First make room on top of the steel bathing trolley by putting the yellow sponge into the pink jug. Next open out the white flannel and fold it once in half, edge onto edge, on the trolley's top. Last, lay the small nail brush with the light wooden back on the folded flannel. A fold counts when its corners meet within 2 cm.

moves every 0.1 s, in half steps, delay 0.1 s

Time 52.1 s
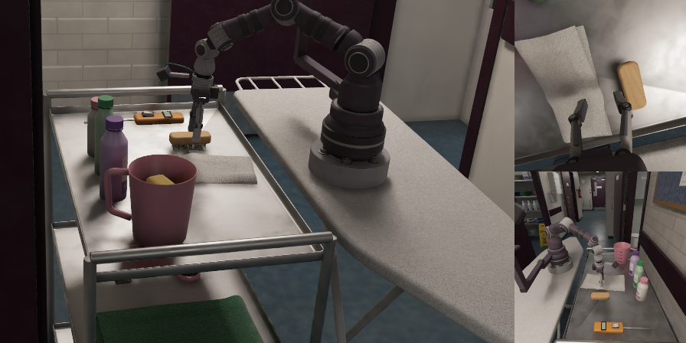C525 R479681687491600497476500597049e522609685

R492478572496488511513
R493496560498490510500
R496504545
R496506529
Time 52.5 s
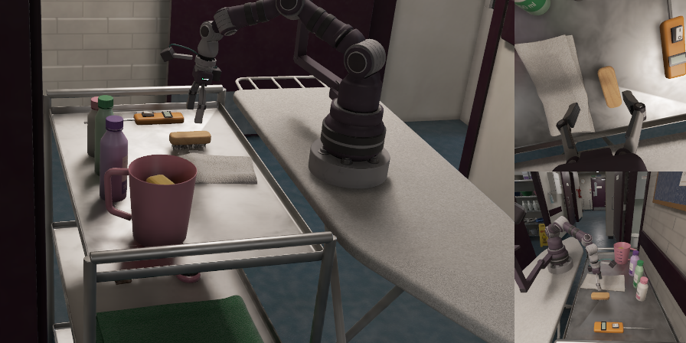C525 R478676698485599495470501595070e525608689

R497504515500498503500
hold
hold
hold
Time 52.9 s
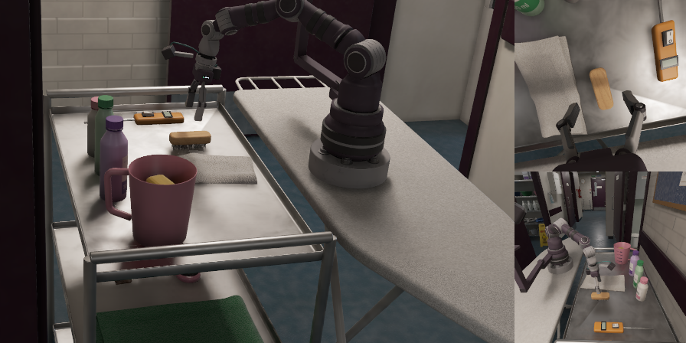C525 R477676701484598494469500595070e525609690

R500516503500500500503
R498532504
R497550505
R495560504500500500496
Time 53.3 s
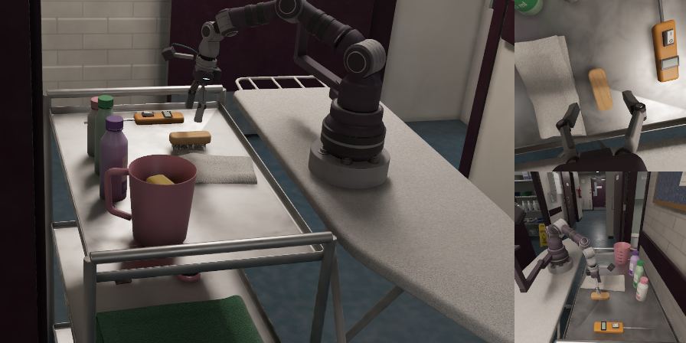C525 R477678702484598494469500595071e525611691

R496564501
R494564499500500500491
R496558498
R497550500
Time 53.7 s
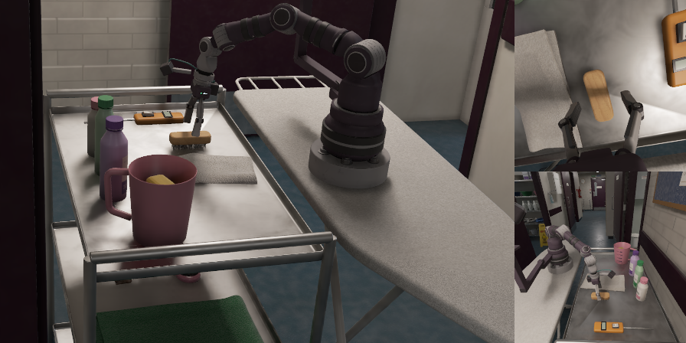C525 R477687702484598494468501595064e523617691

R497534500
hold
hold
R500502500500500500463
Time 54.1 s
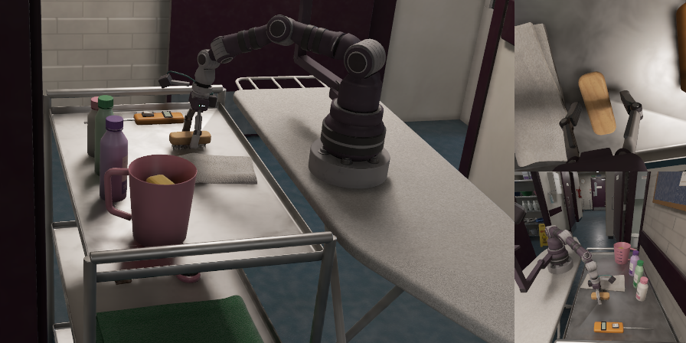C525 R476694702484598494469501595064e522623690

hold
hold
hold
hold
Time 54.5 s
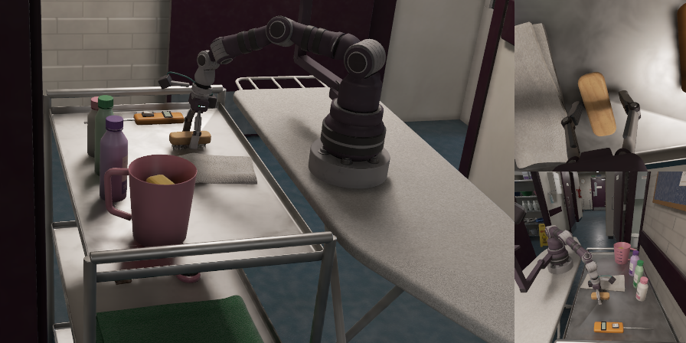C525 R476694702484598494469501595057e522623690

hold
hold
hold
hold
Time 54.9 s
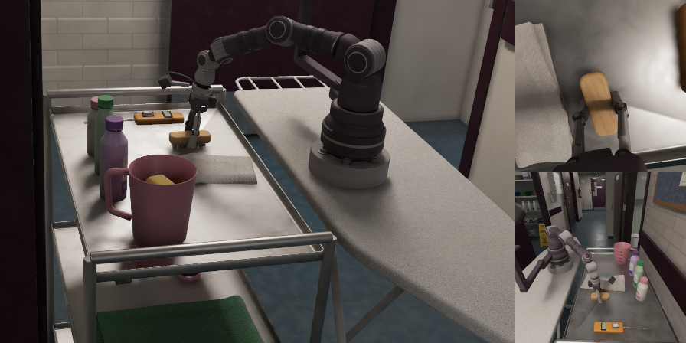C525 R476694702484598494469501595035e522623690

hold
R500482500500500500490
R500462500
R502434493
R505416481500502500500
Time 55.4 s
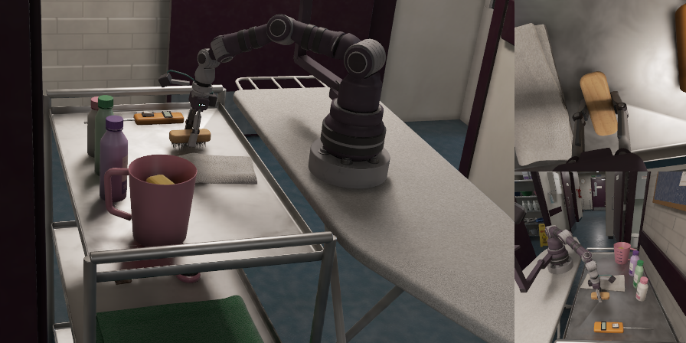C525 R476692702484598494469501595034e522622690

R509420448500504500500
R516436416500506500500
R522462386500508500500
R526484372500508500500e508454472
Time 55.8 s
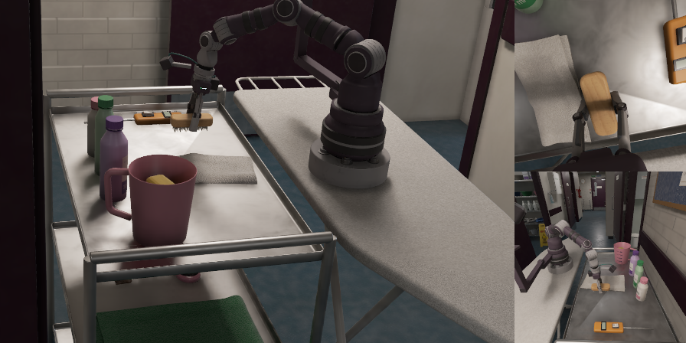C525 R477681696483598495470500596034e524610689

R527508373500508500500
R524528386500506500500
R519548419500504500500
R511562451
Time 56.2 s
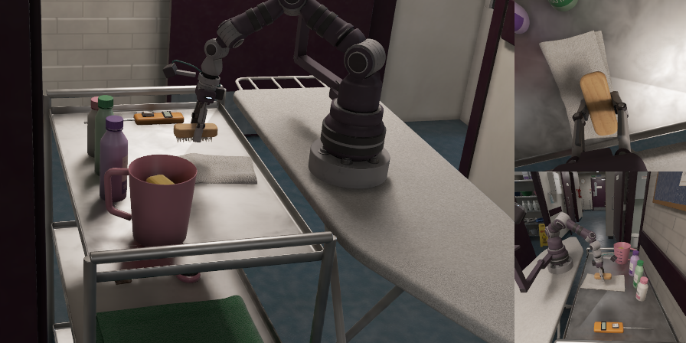C525 R481680677483598496475500597034e525604685

R505562478
R504552492
R502534499
R500518500
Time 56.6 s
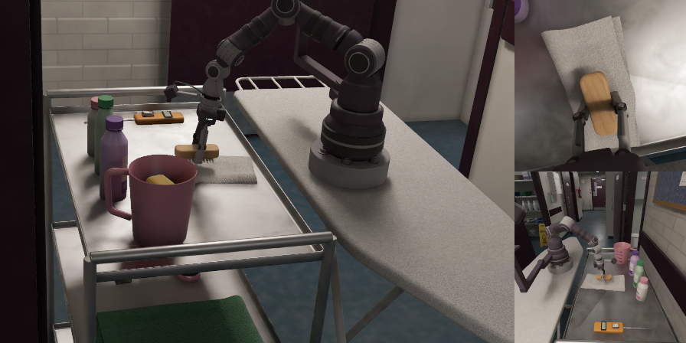C525 R482689671483598496476500597034e521609683

hold
hold
hold
hold
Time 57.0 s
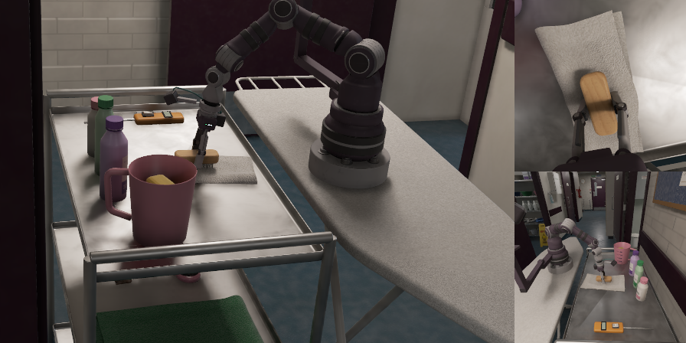C525 R482691671483598496476500597034e521611683

R500500500500500500525
hold
hold
hold
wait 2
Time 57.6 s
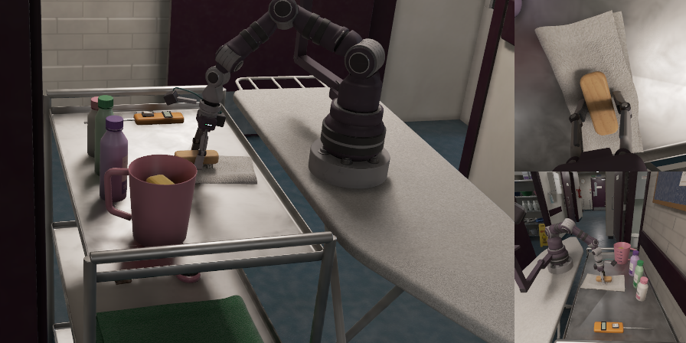C525 R482691671483598496476500597046e521611683

hold
hold
R500492500
R503478500
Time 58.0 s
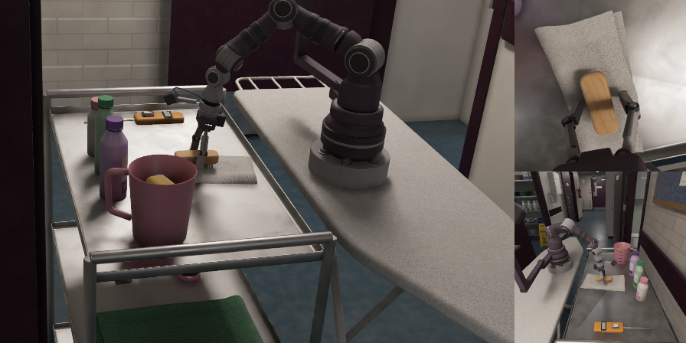C525 R482691671483598496476500597060e521611683

R503458500500500500505
R504436502
R506416501
R507396502
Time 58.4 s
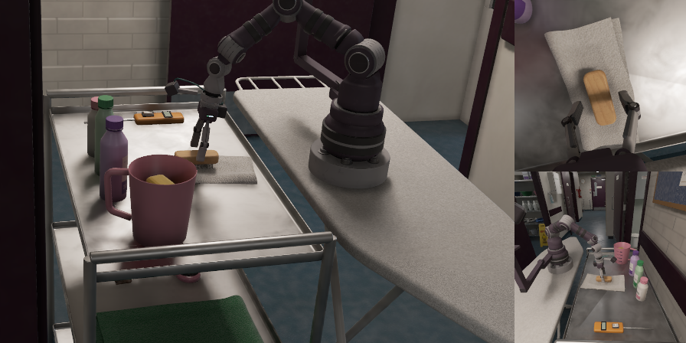C525 R482685671483598496476500597062e522607683

R508386501
R510384502
R507398502
R507418502
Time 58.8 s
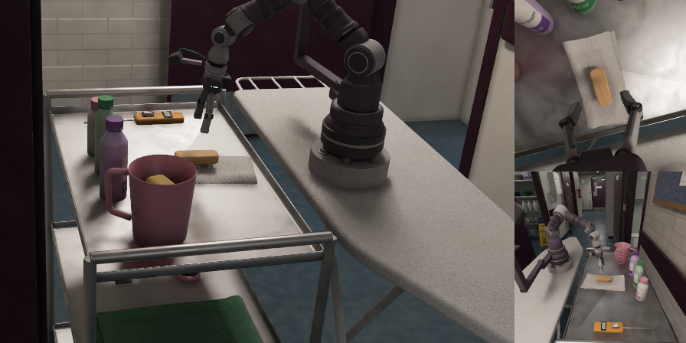C525 R483668672483598496476500597065e529597682

R504444502
R503468500
hold
hold
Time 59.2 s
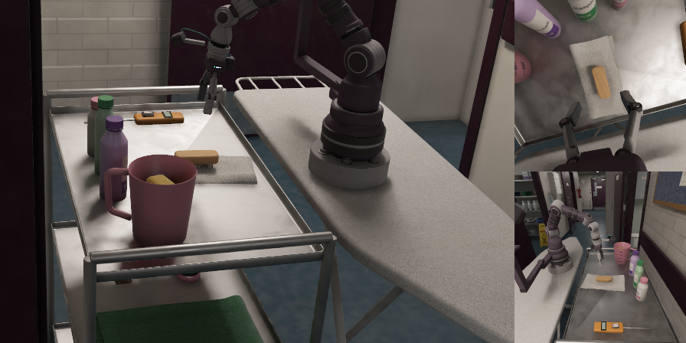C525 R484659672483598496476500597065e533592680

hold
hold
hold
hold
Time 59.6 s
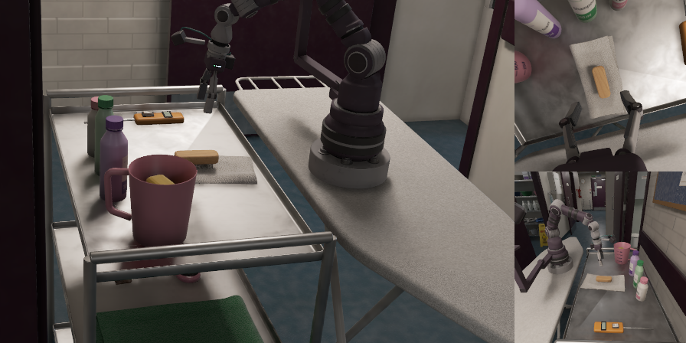C525 R484659672483598496476500597064e533591680

hold
hold
hold
hold
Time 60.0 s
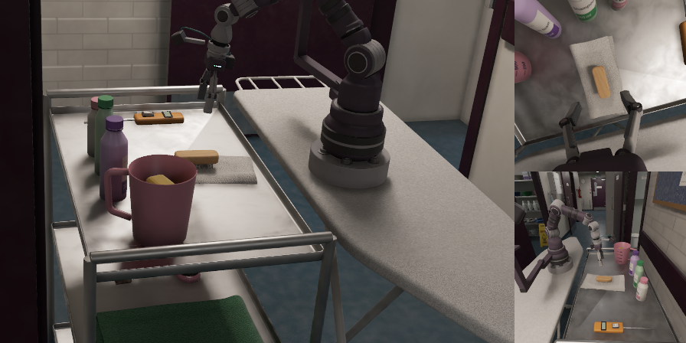C525 R484659672483598496476500597064e533591680

done
